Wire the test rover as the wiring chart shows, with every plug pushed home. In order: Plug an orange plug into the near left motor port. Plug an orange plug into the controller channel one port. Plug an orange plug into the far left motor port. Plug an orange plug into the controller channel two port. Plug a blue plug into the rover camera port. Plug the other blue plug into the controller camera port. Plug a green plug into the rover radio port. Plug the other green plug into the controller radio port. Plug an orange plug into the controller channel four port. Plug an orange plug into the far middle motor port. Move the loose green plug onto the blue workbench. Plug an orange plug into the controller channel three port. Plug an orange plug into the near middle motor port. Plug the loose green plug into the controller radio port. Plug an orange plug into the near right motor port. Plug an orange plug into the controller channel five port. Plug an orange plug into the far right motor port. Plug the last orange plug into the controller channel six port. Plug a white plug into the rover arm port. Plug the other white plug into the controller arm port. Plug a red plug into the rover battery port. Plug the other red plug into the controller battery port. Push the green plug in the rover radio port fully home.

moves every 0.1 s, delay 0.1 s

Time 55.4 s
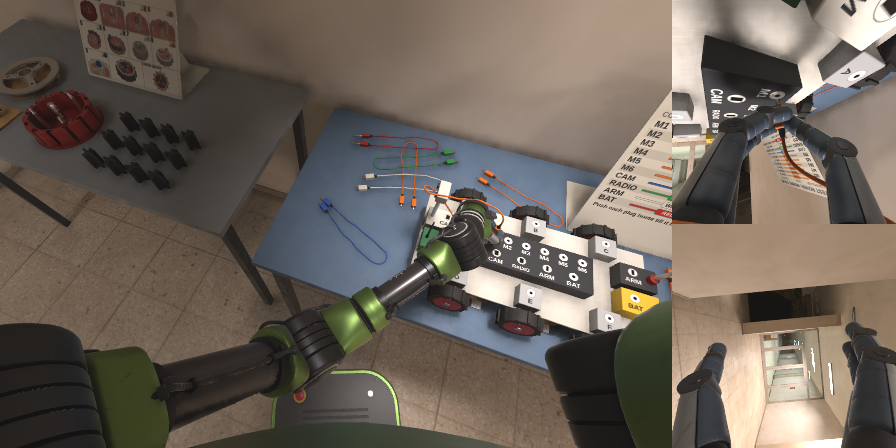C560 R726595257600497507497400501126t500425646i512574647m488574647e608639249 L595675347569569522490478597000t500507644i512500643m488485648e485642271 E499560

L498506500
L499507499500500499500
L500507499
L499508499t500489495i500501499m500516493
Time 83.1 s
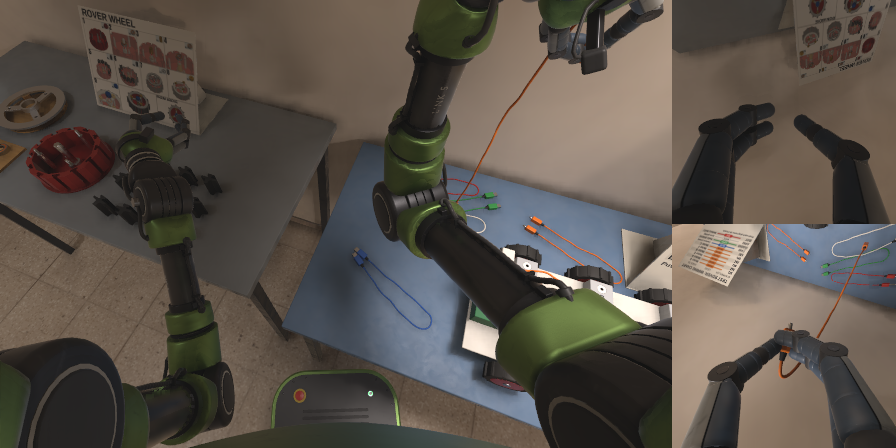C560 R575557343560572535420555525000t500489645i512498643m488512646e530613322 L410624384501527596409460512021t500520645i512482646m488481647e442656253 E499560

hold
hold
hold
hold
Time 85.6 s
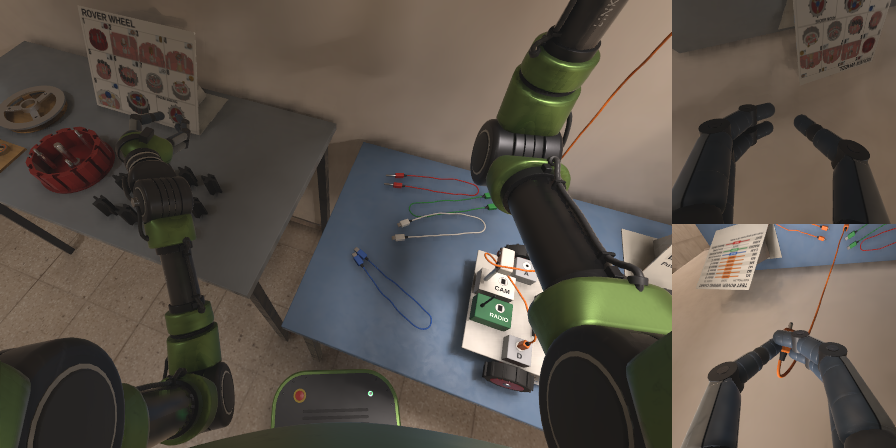C560 R618544351559575530423541549000t500490645i512497642m488512646e570594333 L410624384501527596409460512021t500520645i512482646m488481647e441656253 E499560

R590471516517504500500t500521488i500491495m500474487
R589472516519503500500t500521489
R584476516522501502500m500473486
R579483515524500504500
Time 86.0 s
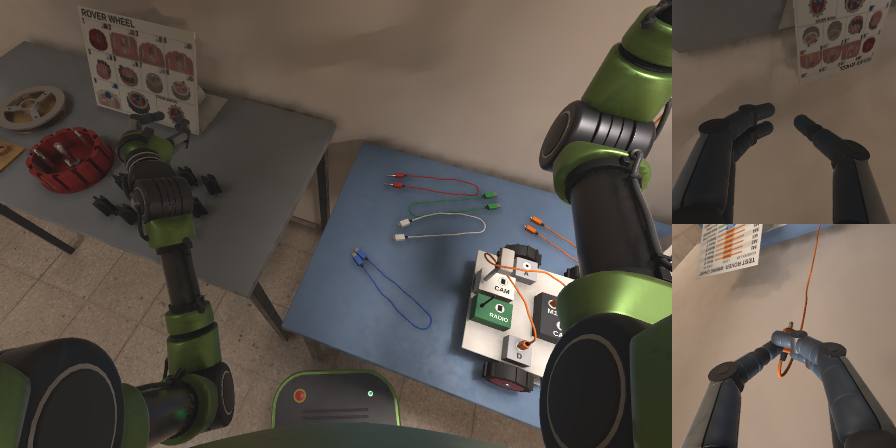C560 R646535357560570538426531560000t500491644i512496641m488513647e592585329 L410624384501527596409460512021t500520645i512482646m488481647e441656253 E499560

R572496515526500509500
R566511514527501513500
R559528514529502518500
R552542514530504522500
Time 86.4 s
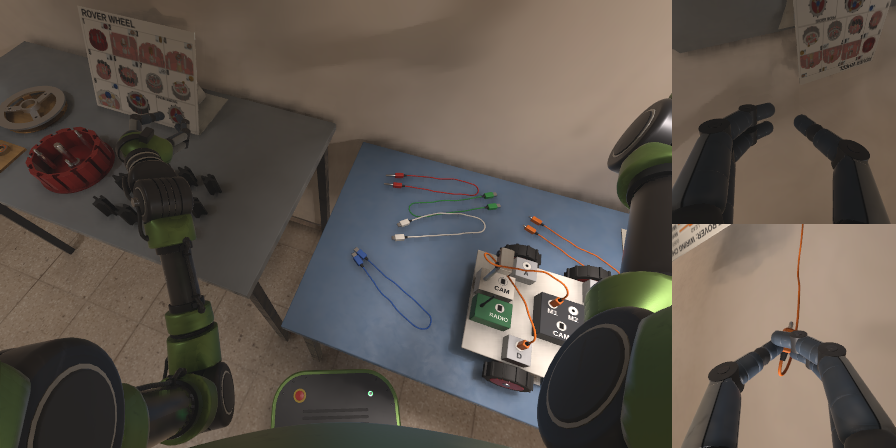C560 R671532363556563555425508566000t500491644i512496641m488513647e609579320 L410624384501527596409460512021t500520645i512482646m488481647e441656253 E499560

R544553513532506526500
R537558512533508529500
R530558511535511531500
R523556511535514532500
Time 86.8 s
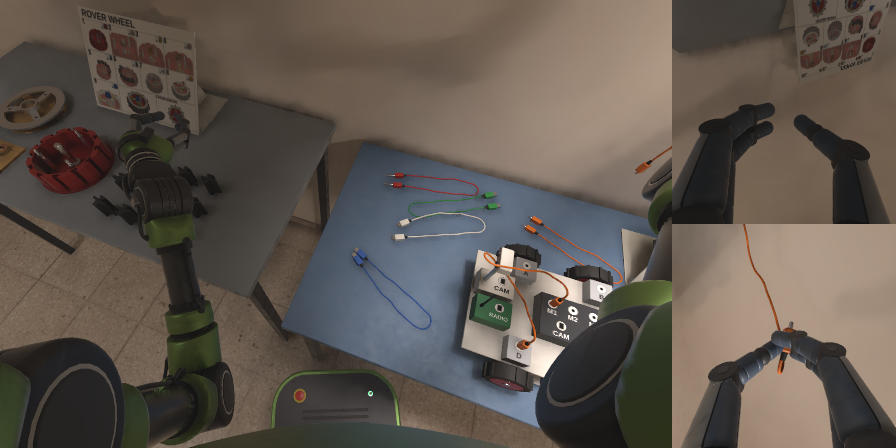C560 R687547368544554572433467566000t500491644i512496641m488513647e619585309 L410624384501527596409460512021t500520645i512482646m488481647e441656254 E499560

R517554510535516533500
R512552508534518534500
R507549505533519535500
R501547501531521536500
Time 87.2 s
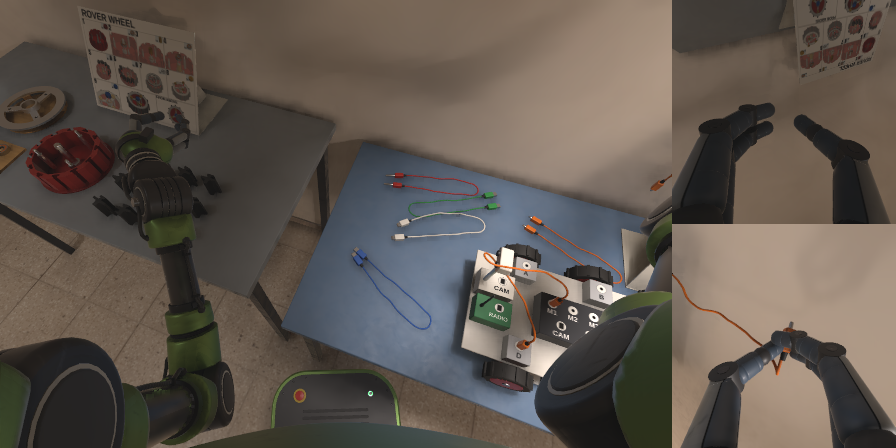C560 R694566372541536584468420551000t500491644i512496641m488513647e622599299 L410624385501527596409460512021t500520645i512482646m488481647e441656254 E499560

R496544498529522537500
R491542496527522538500
R488541493525522539500
R485540491523522540500
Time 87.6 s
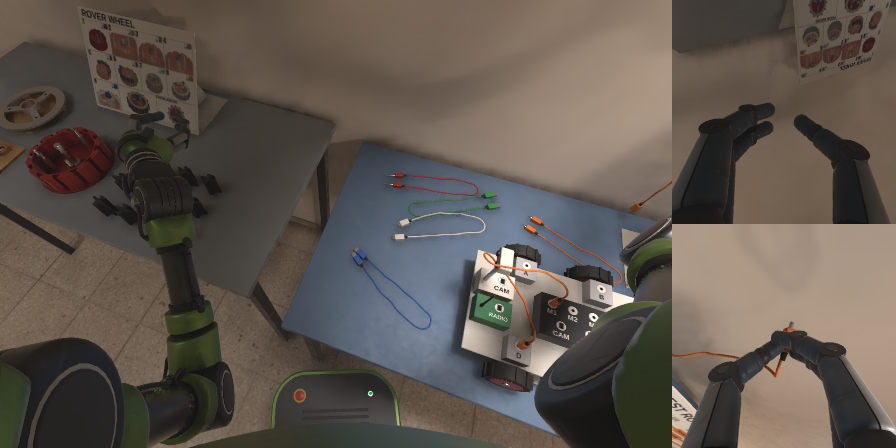C560 R694579372548528583509404527000t500491644i512496641m488513647e620608295 L410624385501527596409460512021t500520645i512482646m488481647e441656254 E499560

R481538487520522542500
R476536485518522543500
R473534482515522544500t500519490m500472485
R471533479513521545500
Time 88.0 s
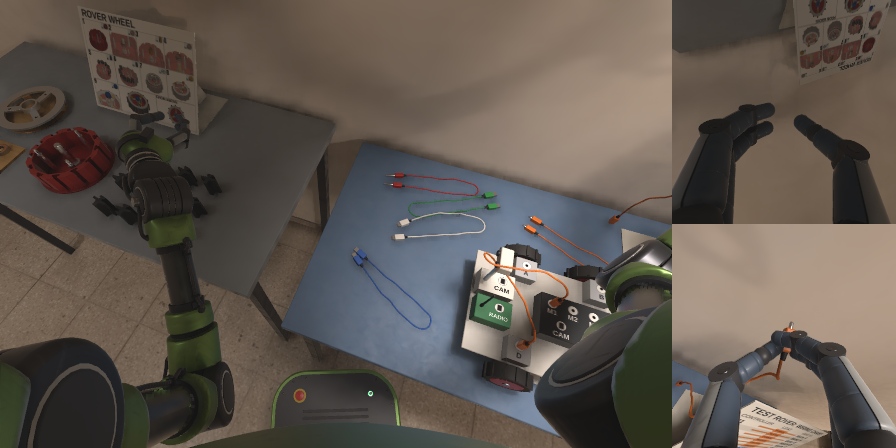C560 R689592369555532577554416496000t500491644i512496641m488513647e616618289 L410624385501527596409460512021t500520645i512482646m488481647e441656254 E499560

R469531477511521545500
R467531476509521546500
R464532475507521546500
R462533474505521547500
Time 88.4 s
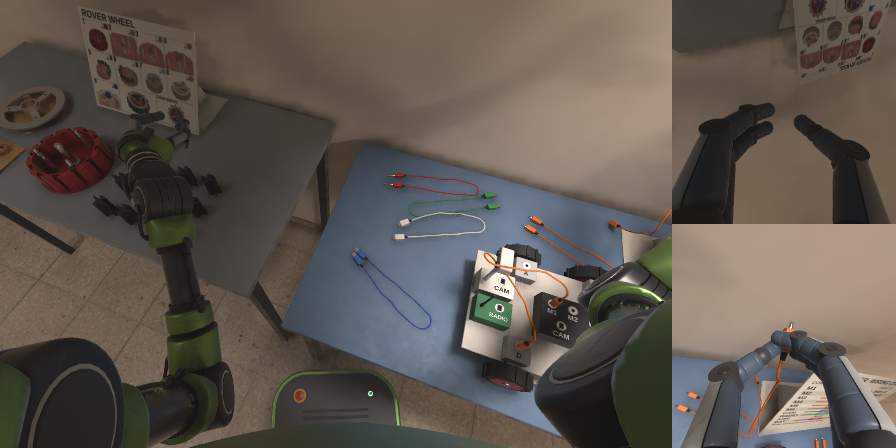C560 R678604362552551569585459467000t500491644i512496641m488513647e611628282 L410624385501527596409460512021t500520645i512482646m488481647e441656254 E499560

R460533473504521547500
R459533473502522547500
R459534472500522547500
R459535470498521547500
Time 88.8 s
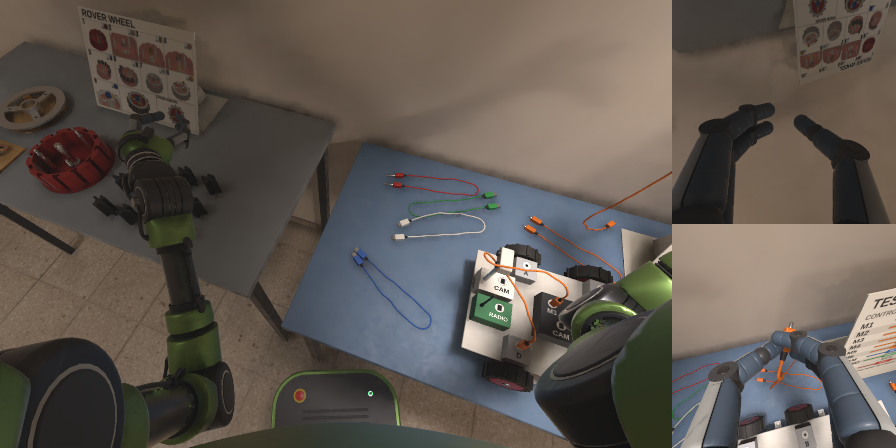C560 R667614354538569562585501447000t500491644i512496641m488513647e607634278 L410624385501527596409460512021t500520645i512482646m488481647e441656254 E499560

R459536469497521547500
R457536470496521547500
R456537470494521547500t500517492i500494497m500474486
R454538470493520547500t500511496i500499499m500478489
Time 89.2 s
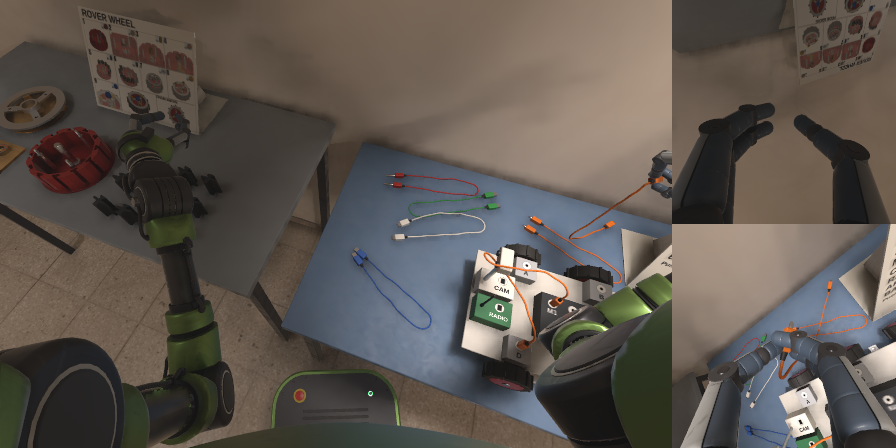C560 R654627345511584554559538429000t500491644i512496641m488513647e600641271 L410624385501527596409460512021t500520645i512482646m488481647e441656254 E499560

R453540470491519547500t500505499i500503502m500483492
R453543470489519547500
R453545472487519546500t500507497
R454549473486520545500i500501500m500484493
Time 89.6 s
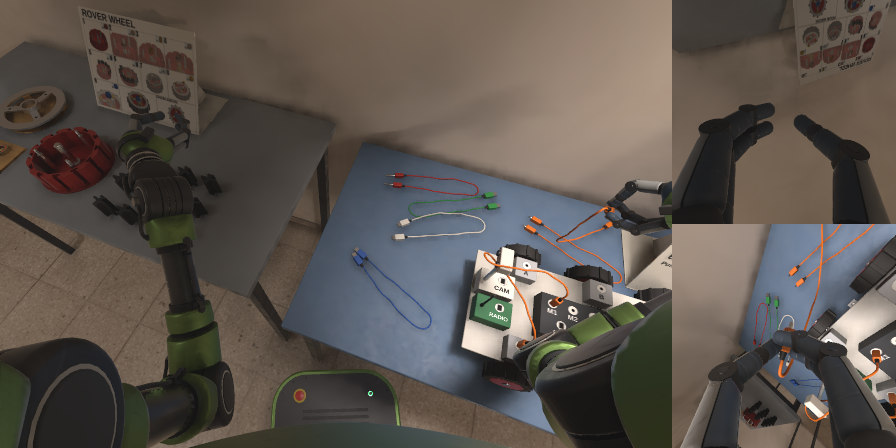C560 R637642334473584547512551415000t500489645i512498643m488512646e586650261 L410624385501527596409460512021t500520645i512482646m488481647e441656254 E499560

R458556476485521542500
R463562478484521538500
R472561483485519529500
R481554488488516519500
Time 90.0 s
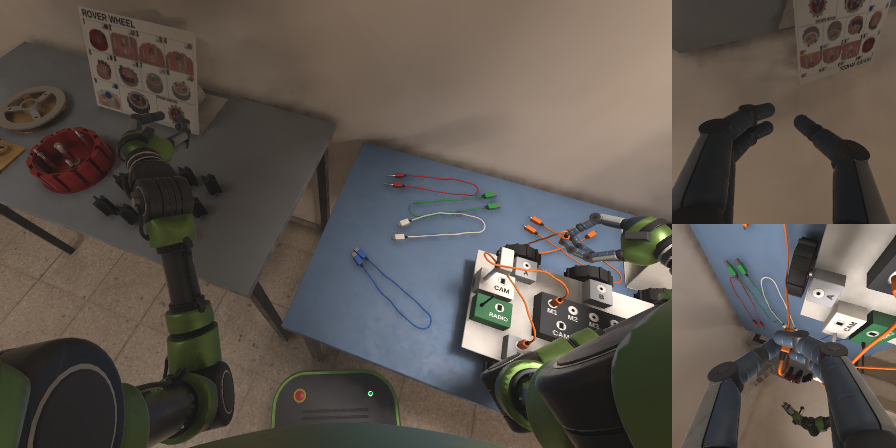C560 R623660327446572543471532410000t500489645i512498642m488512646e572655254 L410624385501527596409460512021t500520645i512482646m488481647e441656254 E499560

R490537493492511510500t500510496i500499500m500483493
R495520496t500513495i500497499m500482492
Rt500510496i500499500m500484493
Rt500508497i500501500
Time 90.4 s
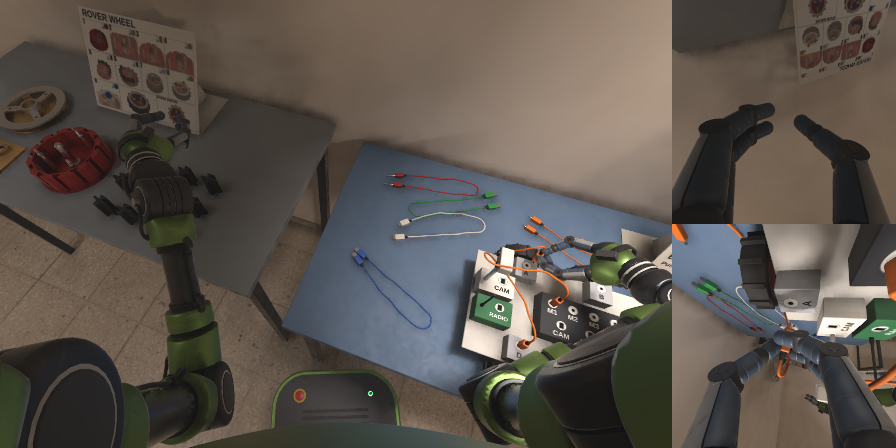C560 R620671325442569544457520412000t500489645i512498642m488512646e567656252 L410624385501527596409460512021t500520645i512482646m488481647e441656254 E499560

hold
hold
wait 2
R499498500
hold
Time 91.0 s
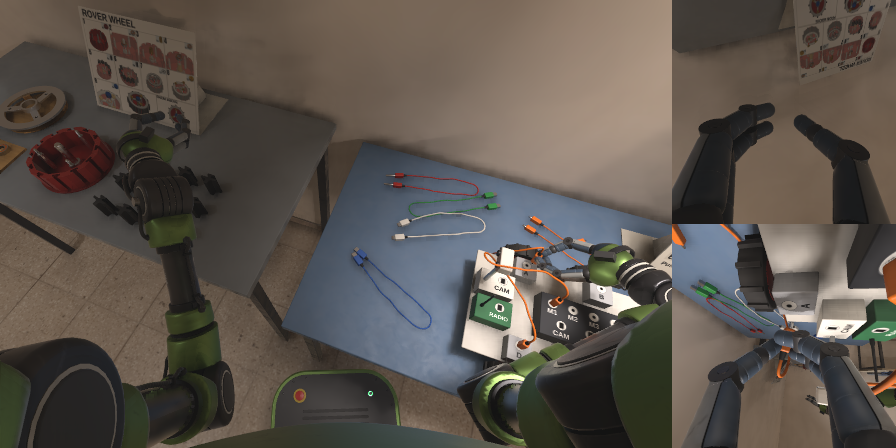C560 R620672325442569544457519412000t500489645i512498642m488512646e567656252 L410624385501527596409460512021t500520645i512482646m488481647e441656254 E499560

hold
hold
R499506499500501500500
R499512499
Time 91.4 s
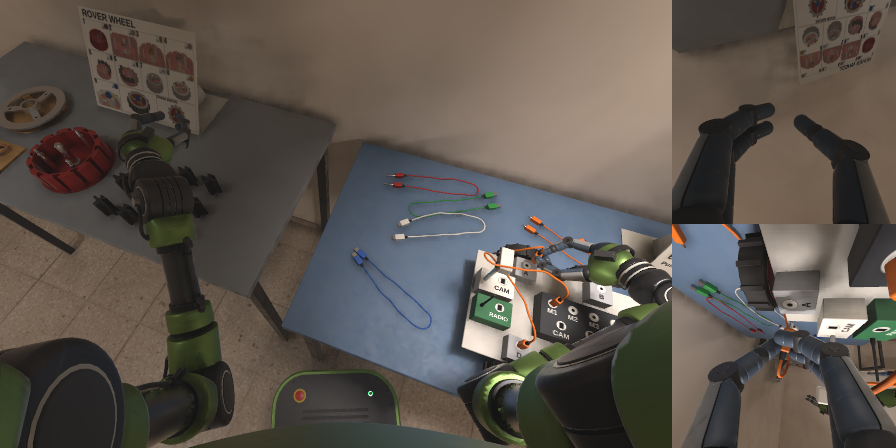C560 R619672325442569544457519412000t500489645i512498642m488512646e567656252 L410624385501527596409460512021t500520645i512482646m488481647e441656254 E499560

R499515498500501499500
R499512499
R499507499
hold
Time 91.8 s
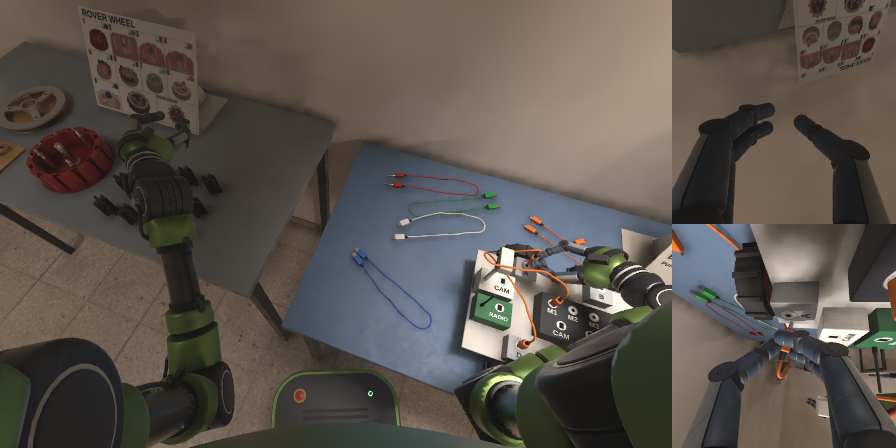C560 R619676325443569544456519412000t500489645i512498642m488512646e565656251 L410624385501527596409460512021t500520645i512482646m488481647e441656254 E499560

R500501499
hold
hold
hold
R500499499505500498500
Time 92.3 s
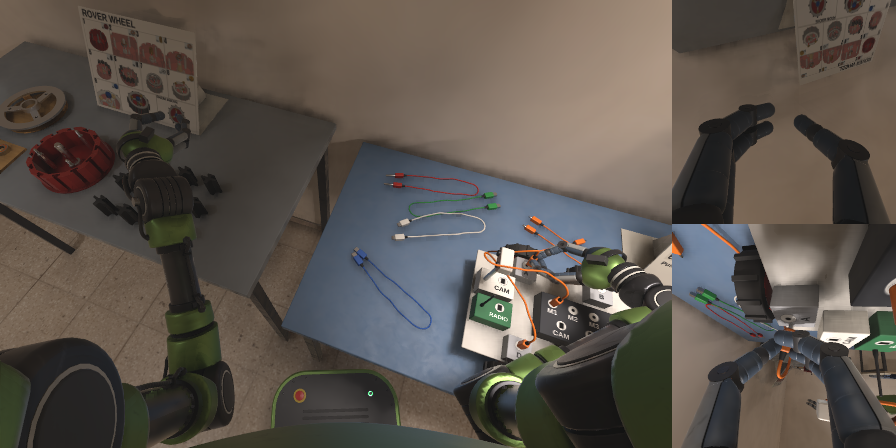C560 R619677325443570544456520412000t500489645i512498642m488512646e565656251 L410624385501527596409460512021t500520645i512482646m488481647e441656254 E499560

R500499499510500496500
R500500498512500496500
R500500498510500496500
R500502499507500498500t500509496m500485493
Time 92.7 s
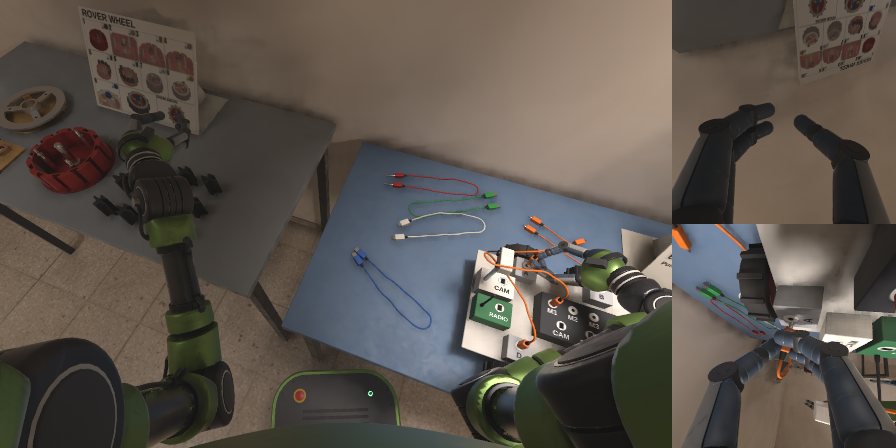C560 R620677325445568549457527414000t500489645i512498642m488512646e563656250 L410624385501527596409460512021t500520645i512482646m488481647e441656254 E499560

R500504499
R500505499
R500504499
R500503499
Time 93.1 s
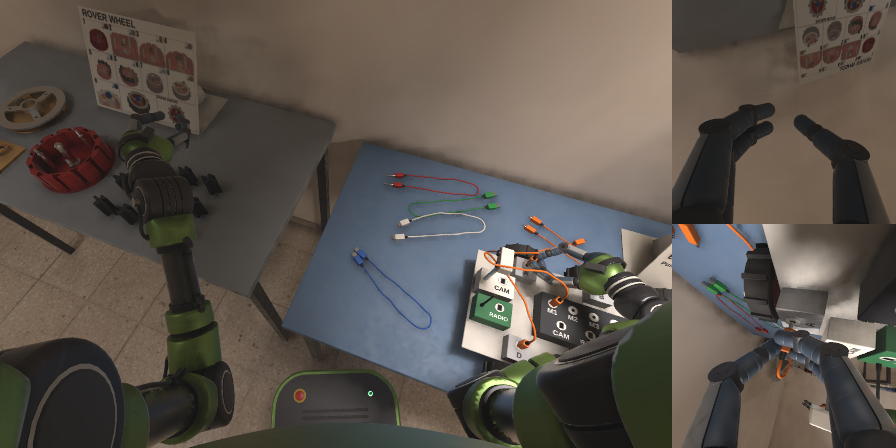C560 R620678325446566553457533416000t500489645i512498642m488512646e562657249 L410624385501527596409460512021t500520645i512482646m488481647e441656254 E499560

R500503499
R500504498
R501504498t500512495i500498500m500484493
R502505498t500515493i500496498m500482492
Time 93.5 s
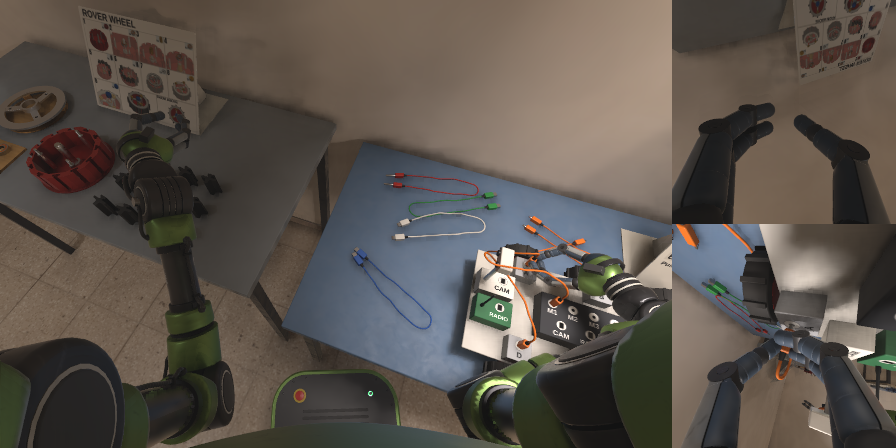C560 R620679325446565553457534416000t500489645i512498642m488511646e562657250 L410624385501527596409460512021t500520645i512482646m488481647e441656254 E499560

R502506498t500517492i500494498m500480491
R501506498t500520490i500493496m500478489
R500507499t500522488i500492495m500476488
R500507499t500523488i500492495
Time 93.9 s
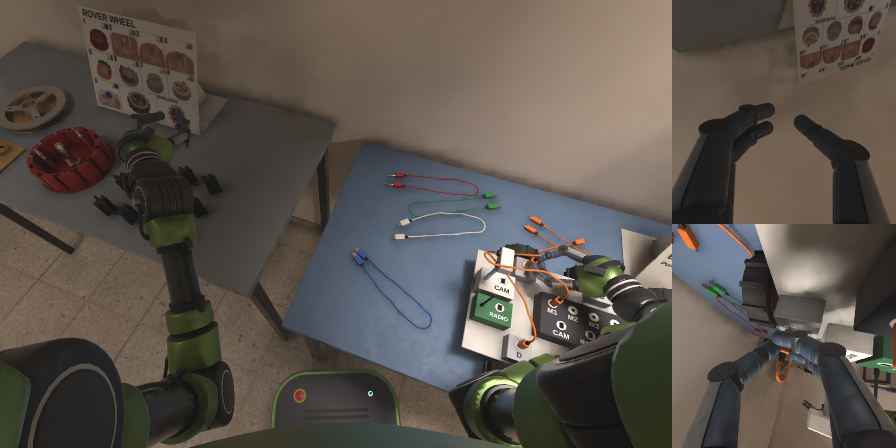C560 R621680325446565554457534416000t500489645i512496641m488511646e563656250 L410624385501527596409460512021t500520645i512482646m488481647e442656254 E499560

R500507499
Rm500475488
hold
R499506500
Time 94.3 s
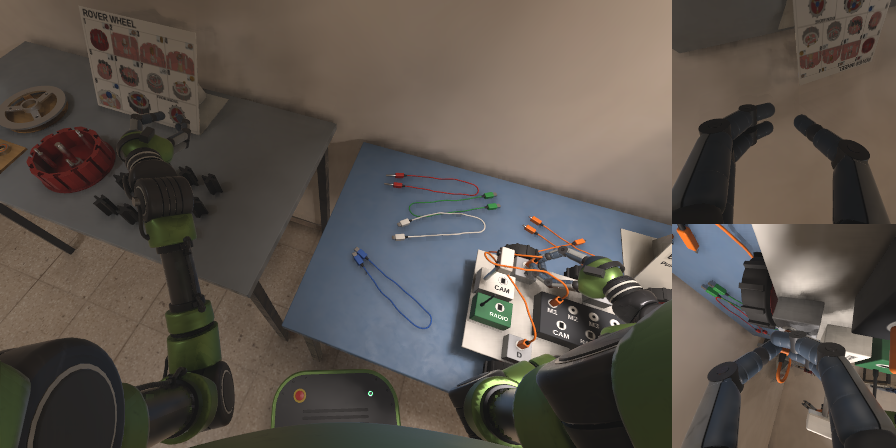C560 R621680325446565554457534416000t500490644i512495641m488511646e563656250 L410624385501527596409460512021t500520645i512482646m488481647e442656255 E499560

hold
hold
R499506501
R498507501
hold
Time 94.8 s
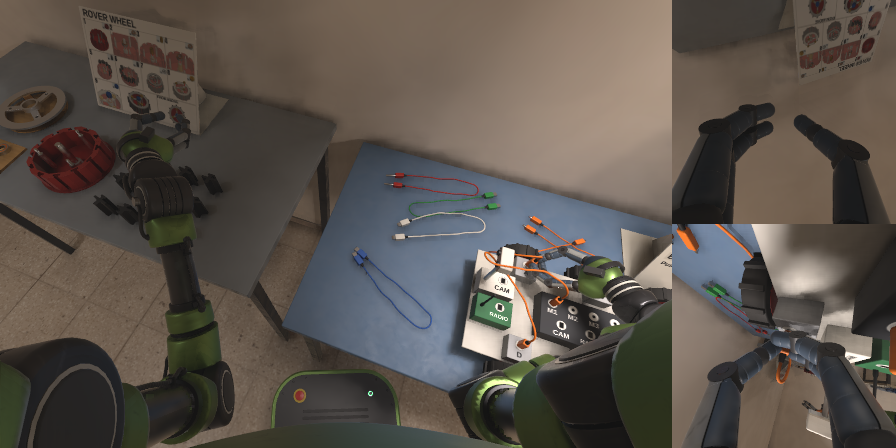C560 R621680325446565554457534416000t500490644i512495641m488511646e563657250 L410624385501527596409460512021t500520645i512482646m488481647e442656255 E499560

R498508501
hold
hold
hold
